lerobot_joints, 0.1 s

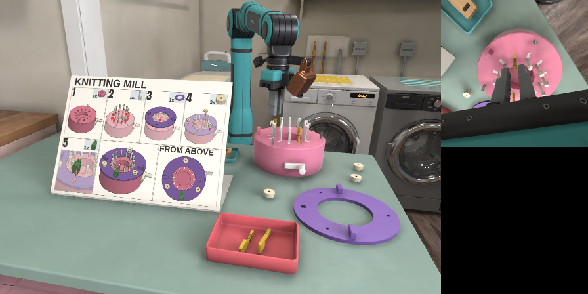R joints -20 -10 106 0 84 -41, 526 169 155, 0 0 -100, -88 48 0, 14. Camera 1497 212 399, -92 -20 -35, -21 98 1
{"j1.pos": -20.0, "j2.pos": -9.8, "j3.pos": 105.9, "j4.pos": 0.1, "j5.pos": 84.0, "j6.pos": -41.3, "grip.pos": 13}

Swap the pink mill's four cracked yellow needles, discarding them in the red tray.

{"j1.pos": -20.0, "j2.pos": -9.7, "j3.pos": 107.9, "j4.pos": 0.1, "j5.pos": 82.0, "j6.pos": -41.4, "grip.pos": 13}
